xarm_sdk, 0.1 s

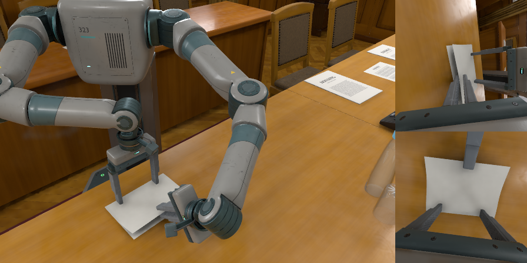R 505 169 13, 1 1 -100, 70 -71 0, 114. L 597 260 29, -56 -56 -61, -43 -43 79, 13. Camera 1175 379 694, -82 -4 -57, -5 100 1
right.set_servo_cartesian([504.7, 168.7, 13.0, -180.0, -0.4, 44.6])
right.set_gripper_position(760)
left.set_servo_cartesian([597.2, 260.5, 28.9, 127.5, -0.2, -45.3])
left.set_gripper_position(84)

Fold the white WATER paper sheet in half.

right.set_servo_cartesian([504.7, 167.7, 5.4, -180.0, -0.2, 44.7])
right.set_gripper_position(850)
left.set_servo_cartesian([611.1, 272.5, 40.9, 133.1, 0.1, -45.3])
